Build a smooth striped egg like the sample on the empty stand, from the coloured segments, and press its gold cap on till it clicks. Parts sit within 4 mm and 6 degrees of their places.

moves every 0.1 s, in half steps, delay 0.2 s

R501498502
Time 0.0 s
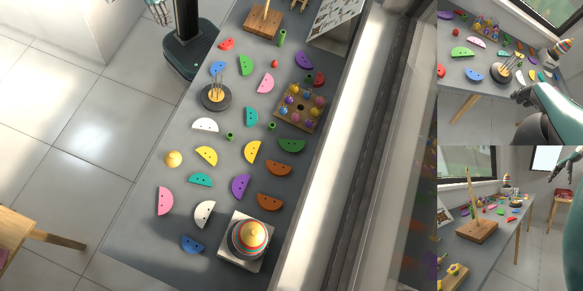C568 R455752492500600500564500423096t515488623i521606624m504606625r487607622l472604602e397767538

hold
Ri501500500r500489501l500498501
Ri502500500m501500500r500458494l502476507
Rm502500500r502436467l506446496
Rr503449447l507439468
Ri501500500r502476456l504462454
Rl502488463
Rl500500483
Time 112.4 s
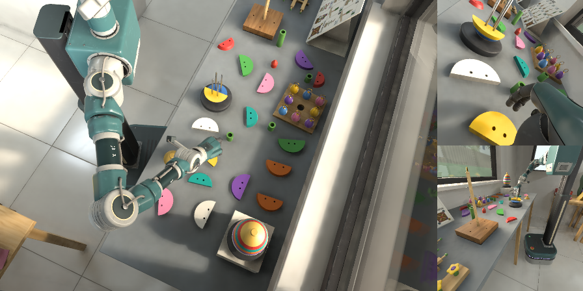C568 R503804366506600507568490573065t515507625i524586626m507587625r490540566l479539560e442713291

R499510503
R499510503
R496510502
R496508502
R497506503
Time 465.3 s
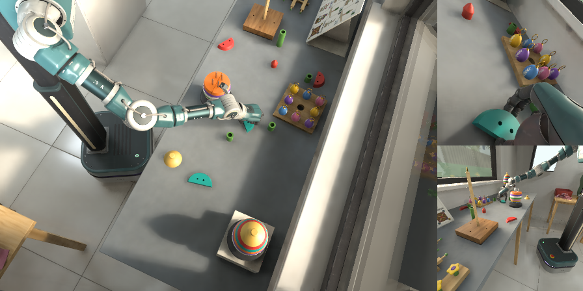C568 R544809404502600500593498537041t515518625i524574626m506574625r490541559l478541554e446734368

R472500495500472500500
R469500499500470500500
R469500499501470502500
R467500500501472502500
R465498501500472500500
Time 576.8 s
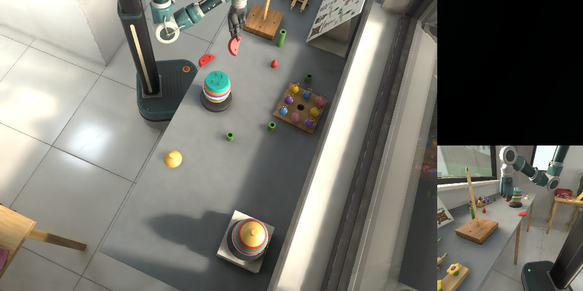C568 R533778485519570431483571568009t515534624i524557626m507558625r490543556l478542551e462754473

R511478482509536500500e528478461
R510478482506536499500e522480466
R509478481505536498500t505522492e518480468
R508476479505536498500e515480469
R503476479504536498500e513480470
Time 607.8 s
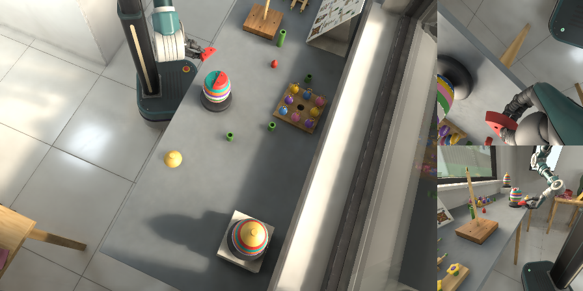C568 R495792474595509471491600501009t515535624i523558625m506558625r490542556l478541551e470719426

R505500506500498500500 B498499498
R508500507 B496498497
R509500509 B495497496
R512500512500498500500 B495497495
R515500513 B495497494
R518498516500498500500 B494496494
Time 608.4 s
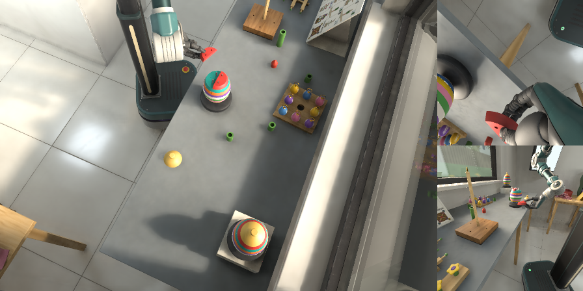C568 R495792474595509471491600502009t515535624i523558625m506558625r490543556l478541551e468720425

R519498518500496500500 B492496493
R519500518e516506506 B491495492
R521500521500496500500 B491495491
R523500522 B491494491
R528498522500496500500 B490494491
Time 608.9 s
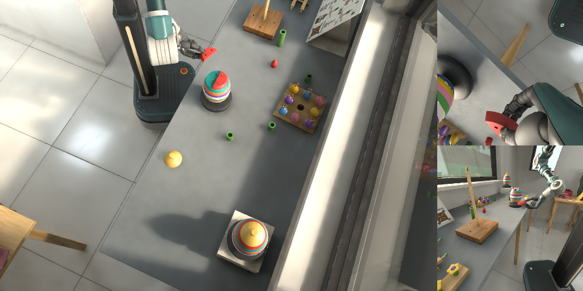C568 R495792474595509471491600502009t515535624i523558625m506558625r490543556l478541551e465721423

R529500524500496500500 B489494490
R530500526500496500500 B488494489
R530498528500496500500 B488493488
R530498528500494500500 B487493488
R533500529500494500500 B487492488
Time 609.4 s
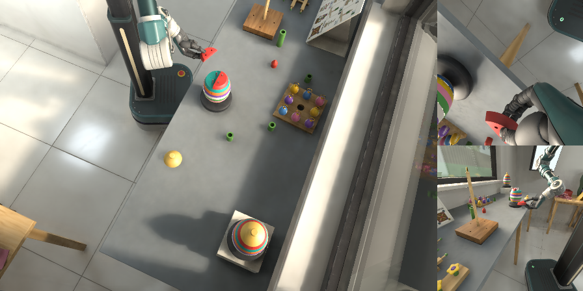C568 R496792474595509471491600502009t515535624i523558625m506558625r490543556l478541551e459724421

R534500531500496500500 B486492487
R536500530500496500500 B486492487
R536500530500494500500 B486492487
R536498532500494500500 B486492486
R537498534500494500500 B485492486
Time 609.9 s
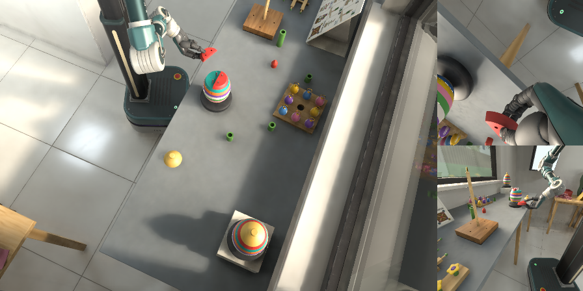C568 R496792474595509470491600502009t515535624i523558625m506558625r490543556l478541551e451728419

R536500532500494500500 B485492486
R536500532500494500500 B485492486
R536498532499494498500e530508517 B485491486
R537498534500494500500e531508519 B485491486
R536498532500494500500 B486492486
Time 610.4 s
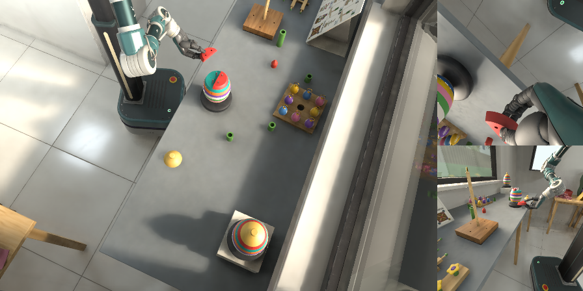C568 R496792474595509471491600502009t515535624i523558625m506558625r490543556l478541551e442732418

R536500532500494500500 B486492486
R537500534500494500500 B485492487
R536498532500496500500 B485492487
R533498529500496500500 B486492487
R531500530500494500500 B487492487
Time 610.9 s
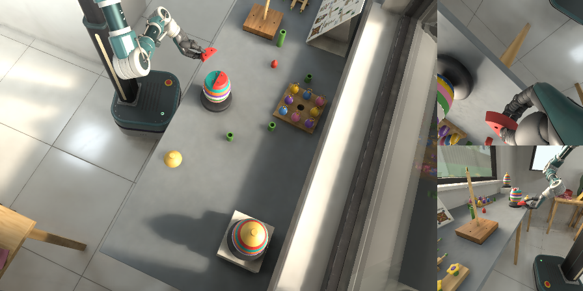C568 R496792474595509471491600502009t515535624i523558625m506558625r490543556l478541551e437734418

R533500529500494500500 B487493487
R532498527500494500500 B488493488
R530498526 B488493489
R528498527500496500500 B488493489
R526500523500496500500 B489494490
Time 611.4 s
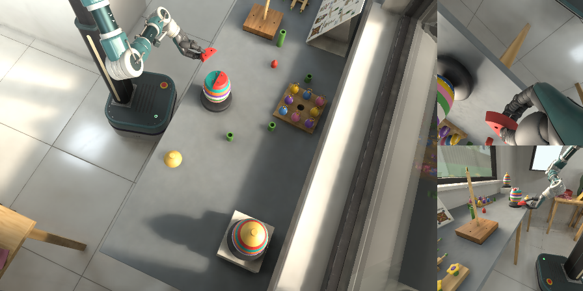C568 R496792473595509471491600502009t515535624i523558625m506558625r490543556l478541551e431736419

R524500524500496500500 B490494490
R525500521500496500500 B490495491
R523498520500496500500 B491495492
R519498518500496500500 B492495493
R516500517 B493496493
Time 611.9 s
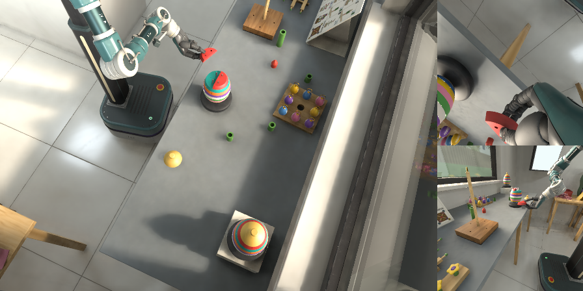C568 R496792473595509470491600502009t515535624i523558625m506558625r490543556l478541551e426737420

R516500515500498500500 B494496493
R513498514500498500500 B494497494
R512498512500498500500 B495497496
R509498509 B496498497
R506500508 B497498497
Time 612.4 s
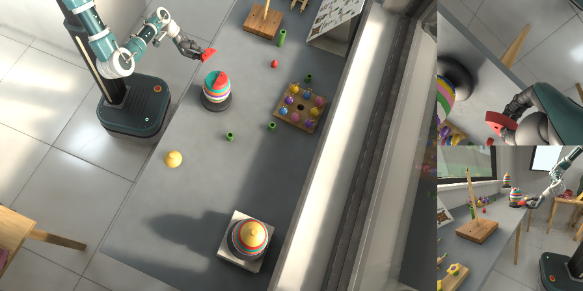C568 R495792473595509470491600502009t515535624i523558625m506558625r490543556l478541551e423738421

R504500505
R502500504500498500500
hold
hold
hold
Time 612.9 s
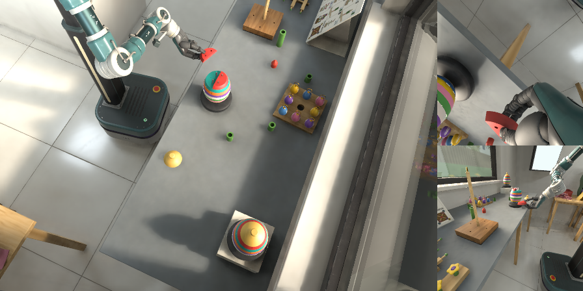C568 R496792473595509470491600502009t515535624i523558625m506558625r490543556l478541551e422738421

R496488495500498500500
R493476485501494502500
R492464473500490504500
R491452465500488504500
R487438457501486506500
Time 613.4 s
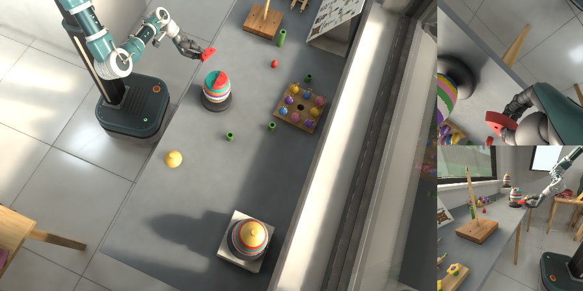C568 R495789471596511474489599502009t515535624i523558625m506558625r490543556l478541551e421734415

R486430449502484508500t501521492
R492430440502482508500
R499436435501482506500
R509446428501482506500
R518456424501484506500
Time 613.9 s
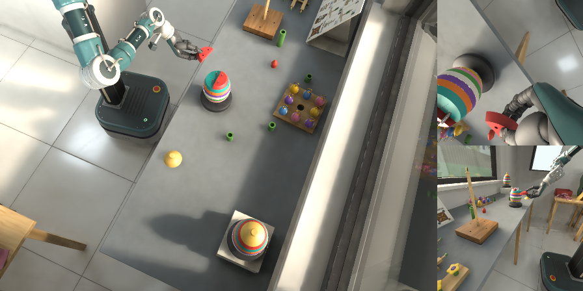C568 R492773459598517487483599501008t514535624i523558625m506558625r490543556l478541551e416720399

R527466424500486504500
R532476426500488504500
R533482432500490504500
R527488444500492504500
R516504467
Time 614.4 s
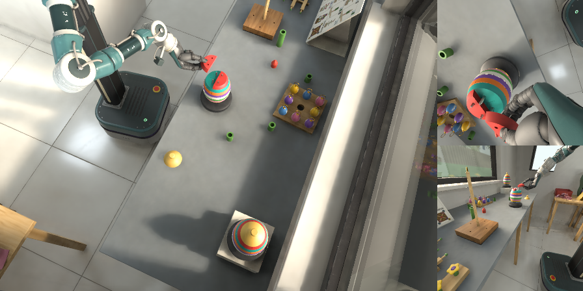C568 R499762437597523502477597499008t514535624i523558625m506558625r490543556l478541551e405698385

R505518487
R499516498
hold
hold
hold
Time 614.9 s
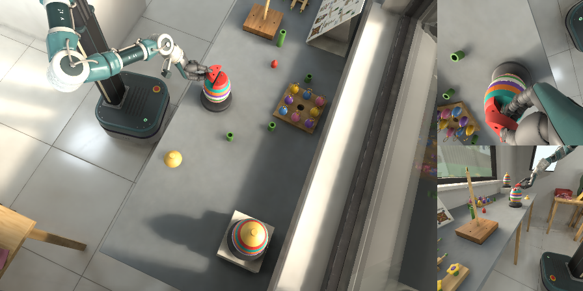C568 R502764430597525504476597498008t514535624i523558625m506558625r490543556l478541551e405697384

hold
R497498503
hold
R497498503
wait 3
R500504504503500501500
R500508504503500503500
R499510503
R498508501
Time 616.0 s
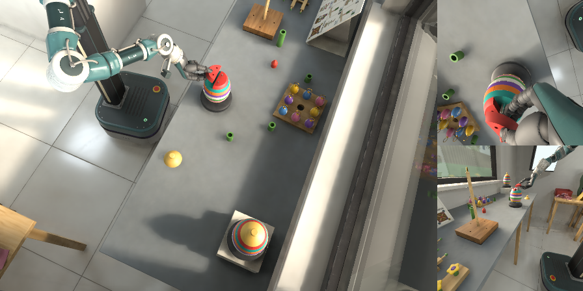C568 R502765430597525505475597499008t514535624i523558625m506558625r490543556l478541551e404697384

R497506503
R497504503t503521492
R499504503
hold
R499502503
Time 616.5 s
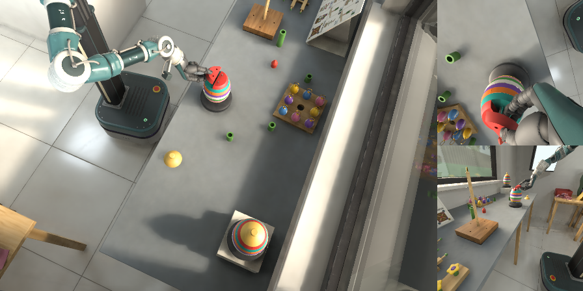C568 R502767430597526505474597500008t514535624i523558625m506558625r490543556l478541551e405698385

R499502503
R499502503
R499502503
R499502503
R497502503
